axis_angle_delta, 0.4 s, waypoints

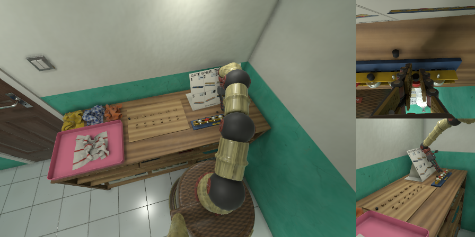R 559 -340 62, -60 0 -80, 1 -100 -1, 14. Base. Camera 48 169 934, 50 -13 -86, -25 -97 0

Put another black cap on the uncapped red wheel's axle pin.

position: -0.1 0.0 -1.1; rotation: -0.20 -0.97 0.17 0.2; gripper: 1.1
base: 0.0 0.0 0.0
